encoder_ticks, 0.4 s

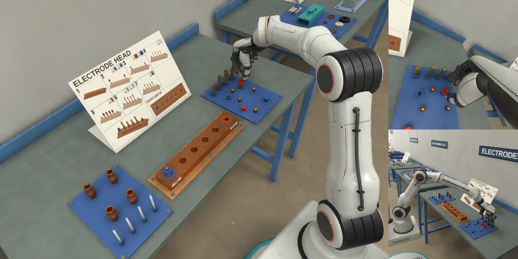R joints 30 24 86 -1 38 -23, 695 -325 82, 1 0 -100, 92 -39 1, 32, tips 21 40 177, 34 93 178, 9 93 178, -14 57 94, -30 55 84. Torso joints 408. Base. Camera 46 449 826, 54 -41 -73, -66 -75 -7
2392,2321,3029,2034,2478,1788,32,21,40,177,34,93,178,9,93,178,-14,57,94,-30,55,84,408,0,0,2048

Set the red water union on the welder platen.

2391,2321,3036,2038,2471,1789,32,21,40,177,34,94,178,9,93,178,-14,57,94,-30,55,84,408,0,0,2048
